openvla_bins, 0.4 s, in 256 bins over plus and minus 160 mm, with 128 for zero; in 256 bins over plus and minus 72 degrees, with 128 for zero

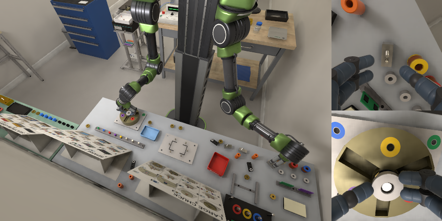R -256 22 1100, 12 58 80, 98 7 -20, 30, tips 0 -24 129, 12 22 130, -12 23 130. L 607 274 858, 4 58 82, 89 -40 24, 34, tips 0 26 146, 12 -25 146, -12 -25 146. Base. Camera 1808, -4 -58 -81

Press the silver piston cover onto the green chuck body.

128 131 131 128 128 128 30 128 128 128 128 128 128 128 128 128 128 128 128 128 128 128 70 128 128 128 128 128 128 128 128 128 128 128 128
